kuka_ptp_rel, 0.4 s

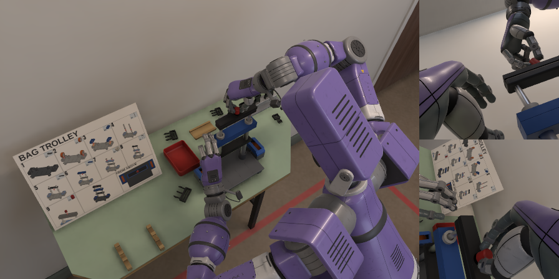R joints 146 40 -87 115 85 -82 45, 480 -70 345, 10 -16 -98, 87 49 1, 9, tips 15 34 124, 23 59 125, 6 57 125, -10 43 55. L joints 68 51 -72 120 -95 -50 140, 507 45 260, 81 -58 1, -1 -2 -100, 42, tips 14 -18 124, 24 -75 126, 6 -75 125, -10 -40 66. Torso joints 409. Base. Camera 59 634 1223, 37 -49 -79, -77 -63 3

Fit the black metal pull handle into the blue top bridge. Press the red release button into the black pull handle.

R: PTP_REL {A1 -0.73, A2 0.27, A3 -0.34, A4 0.72, A5 -0.90, A6 0.46, A7 0.47}
R: GRIP(0.0)
R: SET_thumb({thumb_x -0.9, thumb_y -1.9, thumb_z 1.1})
R: SET_index({index_x 0.3, index_y 1.0, index_z 1.0})
R: SET_middle({middle_x 0.2, middle_y 0.5, middle_z 1.0})
